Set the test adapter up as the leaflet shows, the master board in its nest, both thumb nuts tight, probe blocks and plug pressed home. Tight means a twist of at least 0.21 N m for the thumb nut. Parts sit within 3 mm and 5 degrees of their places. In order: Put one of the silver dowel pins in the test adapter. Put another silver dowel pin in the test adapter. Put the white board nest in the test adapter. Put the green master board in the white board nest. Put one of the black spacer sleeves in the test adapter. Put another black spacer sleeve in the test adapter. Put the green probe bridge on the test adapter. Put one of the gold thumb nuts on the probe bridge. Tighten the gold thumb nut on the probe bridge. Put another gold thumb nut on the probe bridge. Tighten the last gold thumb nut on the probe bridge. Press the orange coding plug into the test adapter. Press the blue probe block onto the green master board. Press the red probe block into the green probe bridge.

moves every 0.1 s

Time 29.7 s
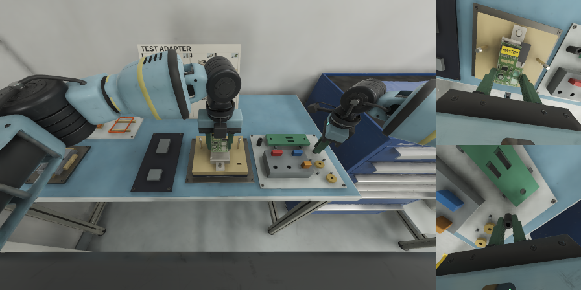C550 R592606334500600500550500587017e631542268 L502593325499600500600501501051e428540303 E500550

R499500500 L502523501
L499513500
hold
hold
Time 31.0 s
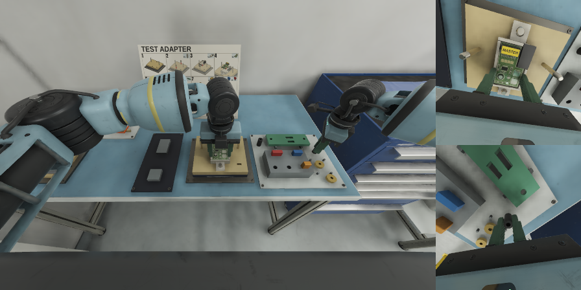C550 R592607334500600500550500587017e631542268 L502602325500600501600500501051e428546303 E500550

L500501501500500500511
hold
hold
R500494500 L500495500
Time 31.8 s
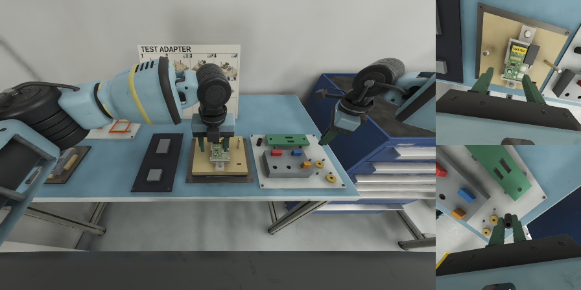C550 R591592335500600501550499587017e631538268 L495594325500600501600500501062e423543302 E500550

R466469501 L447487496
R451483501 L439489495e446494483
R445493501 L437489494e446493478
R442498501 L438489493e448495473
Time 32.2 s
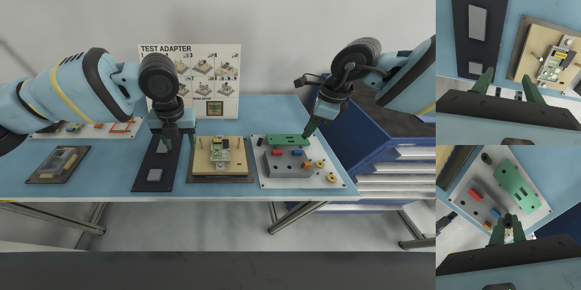C550 R569585335500600500550500587017e623534277 L469589322500600501600500501062e400540295 E500550

R440498501 L439488493e452495470
R440498500 L439489494e455496467
R439498499 L439489495e458498465
R438496499500500500500 L439488494e462498463
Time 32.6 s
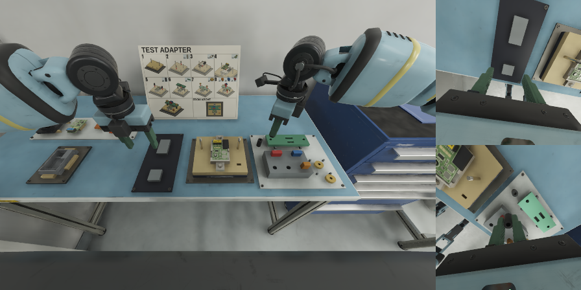C550 R542585335500600500550500587017e607531289 L441584320500600501600500501062e379539280 E500550

R440497499 L441490493e467499463
R440495500 L451490495
R441499499 L465493496
R442500499 L480495498499500501500
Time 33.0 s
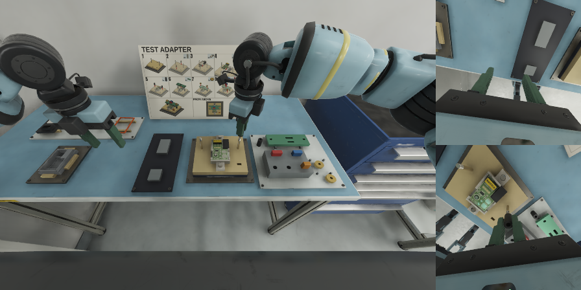C550 R516584335501600500550500587017e587530299 L422580318500600501600500501062e368539266 E500550

R442500499 L492498499
R442499499e447497507
R445497499e448496503
R456499499
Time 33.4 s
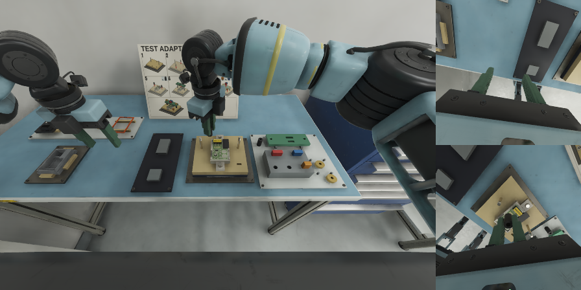C550 R491582334501600500550500587017e563528302 L421579317499600500600501501062e367538265 E500550

R472505500
R487507501
R496504500
hold
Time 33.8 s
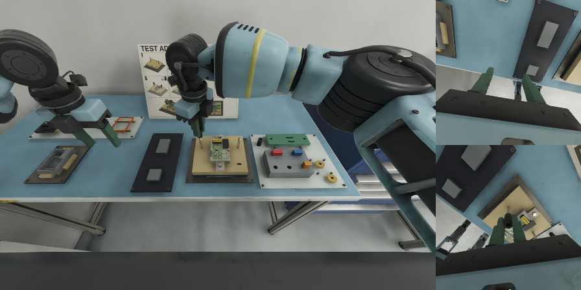C550 R486584334500600500550500587017e555530301 L421579317499600500600501501062e367539265 E500550

R500500500
hold
R500501501
R500502501499500500500
R500505501
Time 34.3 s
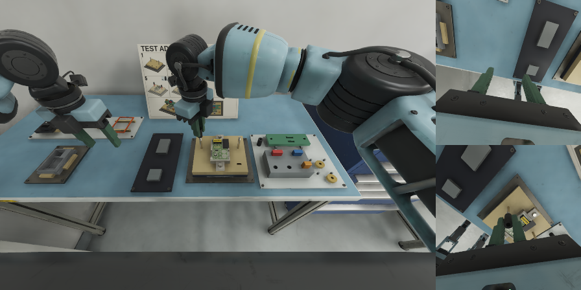C550 R486584334500600500550500587017e555530301 L421579317499600500600501501062e367539265 E500550

R500509500
R500509500
hold
R500501500
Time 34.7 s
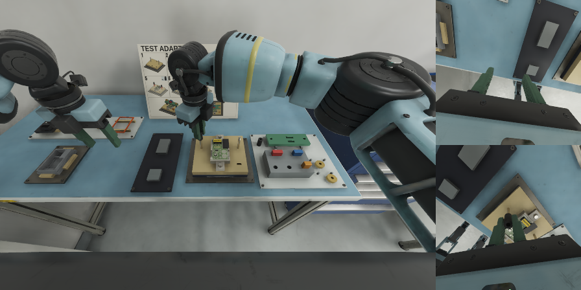C550 R486587334501600499550500587017e555532302 L421579317499600500600501501062e367539265 E500550

hold
hold
R500513501
R500525501
R500529500
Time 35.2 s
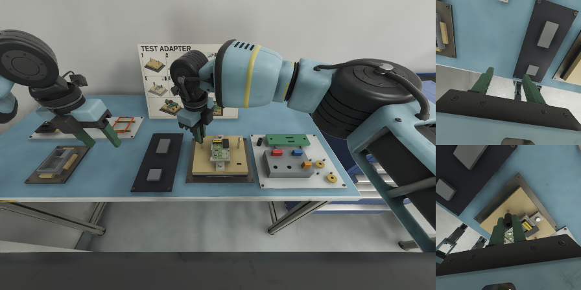C550 R486593334500600499550501587017e555535302 L421579317499600500600501501062e367539265 E500550

R500525500501500500500
R500517500
R500508500
hold
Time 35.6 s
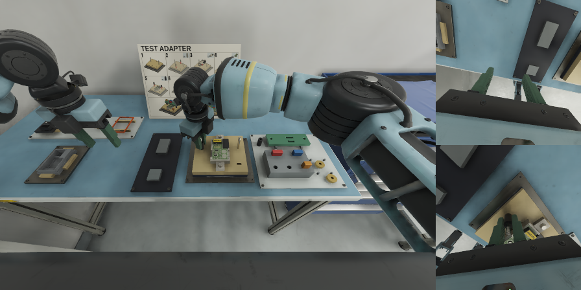C550 R486600334500600500550500587017e555539302 L421579317499600500600501501062e367539265 E500550

hold
hold
R500502500500500499515
R500502500500500499512
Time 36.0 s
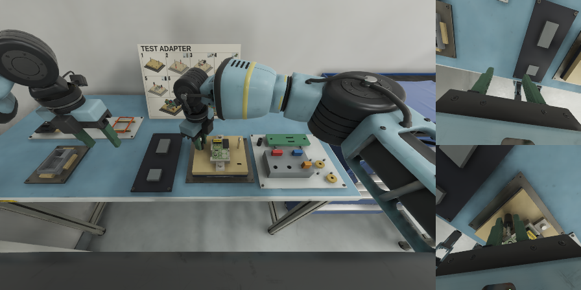C550 R485601334501600500550500587029e555539302 L421579317499600500600501501062e367539265 E500550

hold
hold
R500495500
R500485500
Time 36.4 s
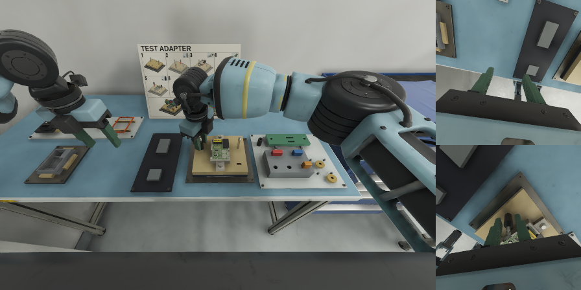C550 R486599334501600500550500587029e555538302 L421579317499600500600501501062e367539265 E500550

R500476501
R500471501
R507473502
R521481505
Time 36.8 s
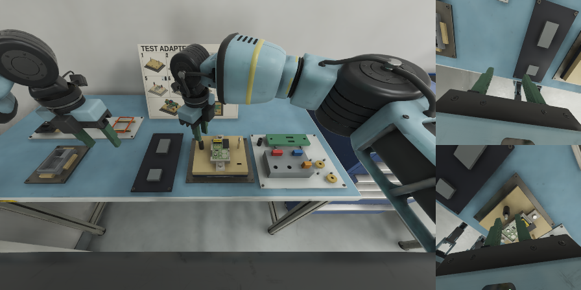C550 R488588335501600500550499587029e556532302 L421579317500600500600500501062e367539265 E500550

R536491508
R549499510
R557501511500500501500
R559501513e549498493
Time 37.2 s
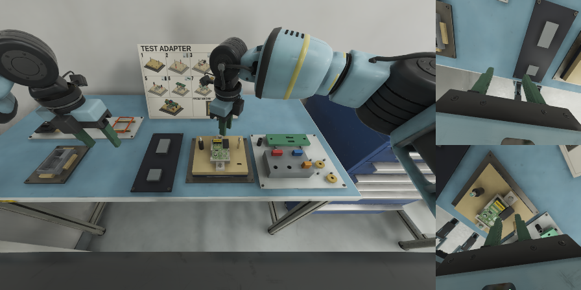C550 R510587340500600500550500587029e574532301 L421579317500600500600500501062e367539265 E500550

R559500513
R560500512
R555505510 L500501500
R544509508
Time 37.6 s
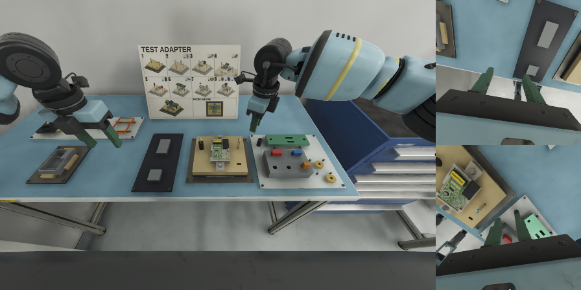C550 R535589345500600500550500587029e593533297 L421580318499600500600501501062e367539265 E500550

R530517506
R516524503
R507526501
R503525500
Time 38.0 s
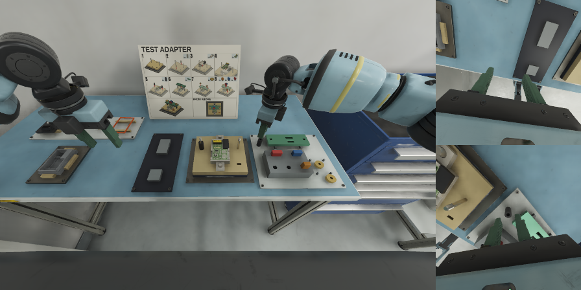C550 R541599346500600500550500587029e599538295 L421580318499600500600501501062e367539265 E500550

R501517499
R500508499
hold
hold
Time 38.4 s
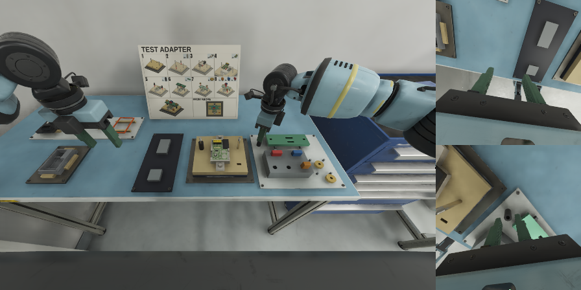C550 R542602346500600500550500587029e599540295 L421580318499600500600501501062e367539265 E500550

R499507499
R499515499
R500517499
R500515500
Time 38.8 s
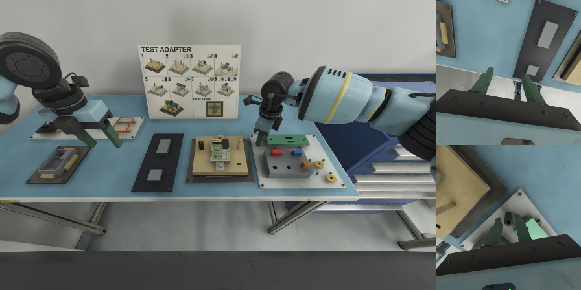C550 R541608345500600500550500587029e599543295 L421580318499600500600501501062e367539265 E500550

R500509500
hold
hold
R500499500500500500472
hold
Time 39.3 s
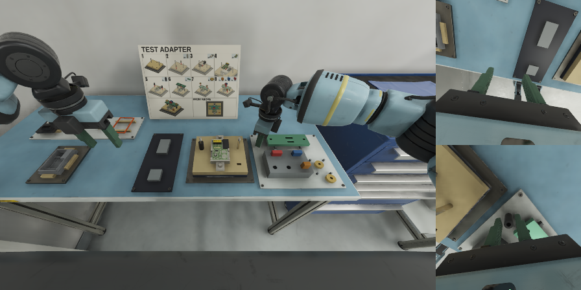C550 R541609345500600500550500587026e599544295 L421580318499600500600501501062e367539265 E500550

hold
hold
hold
R500495500
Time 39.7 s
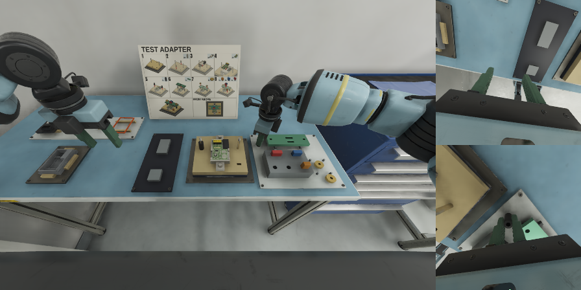C550 R541609345500600500550500587016e599544295 L421580318499600500600501501062e367539265 E500550

R500491500
hold
R500498500
hold
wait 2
